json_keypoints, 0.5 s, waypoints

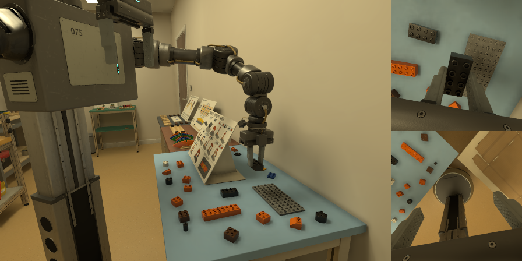R 363 -132 487, 0 0 -100, 0 -100 0, 110. L 577 247 138, -1 -1 -100, 82 58 -1, 31. Camera 657 -508 439, -38 90 -23, 93 38 -3
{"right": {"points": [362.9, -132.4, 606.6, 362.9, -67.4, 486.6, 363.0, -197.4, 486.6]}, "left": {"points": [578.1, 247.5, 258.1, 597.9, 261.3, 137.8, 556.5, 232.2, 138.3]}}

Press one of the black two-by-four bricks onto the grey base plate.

{"right": {"points": [363.2, -132.2, 606.6, 363.2, -67.1, 486.6, 362.9, -197.1, 486.6]}, "left": {"points": [636.7, 298.4, 193.8, 653.2, 309.2, 73.8, 620.6, 286.3, 73.9]}}
